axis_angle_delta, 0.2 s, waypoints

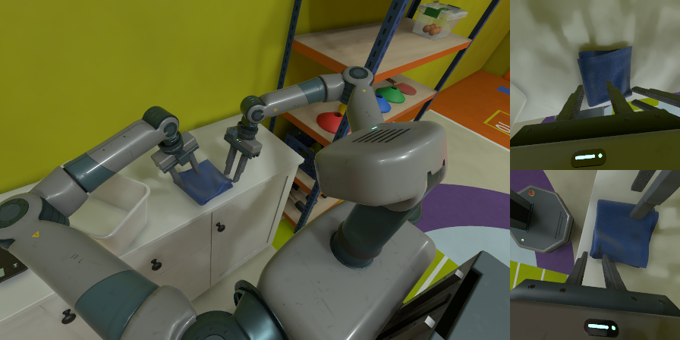R 529 -138 55, -2 26 -97, 99 11 1, 36. L 581 4 78, 3 -27 -96, 11 -95 28, 55. Camera 22 284 739, 49 -52 -70, -63 -77 13

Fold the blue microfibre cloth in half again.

right position: 2.3 -2.9 1.9; rotation: 0.98 0.20 -0.01 2.6
left position: 0.0 0.0 0.0
